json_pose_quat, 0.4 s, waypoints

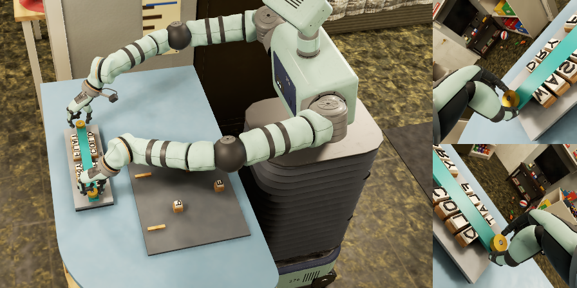R 743 -153 56, 1 0 -100, 98 22 1, 22, tips 13 15 104, 13 63 105, 6 36 63. L 741 137 56, 0 0 -100, -100 6 0, 19, tips 10 -18 104, 14 -61 105, 5 -37 59. Base. Camera 764 1157 1308, -25 -65 -72, -96 28 8
{"right": {"position": [0.743, -0.153, 0.056], "rotation": [0.003, 0.626, 0.780, 0.005], "gripper": 0.022, "thumb": [0.013, 0.015, 0.104], "index": [0.013, 0.063, 0.105], "middle": [0.006, 0.036, 0.063]}, "left": {"position": [0.741, 0.137, 0.056], "rotation": [0.001, -0.686, 0.728, -0.002], "gripper": 0.019, "thumb": [0.010, -0.018, 0.104], "index": [0.014, -0.061, 0.105], "middle": [0.005, -0.037, 0.059]}, "base": [0.000, 0.000, 0.000]}

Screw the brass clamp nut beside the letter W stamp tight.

{"right": {"position": [0.743, -0.154, 0.056], "rotation": [0.003, 0.627, 0.779, 0.005], "thumb": [0.012, 0.015, 0.104], "middle": [0.006, 0.037, 0.062]}, "left": {"gripper": 0.000, "thumb": [0.010, -0.030, 0.102], "index": [0.015, -0.047, 0.103]}}
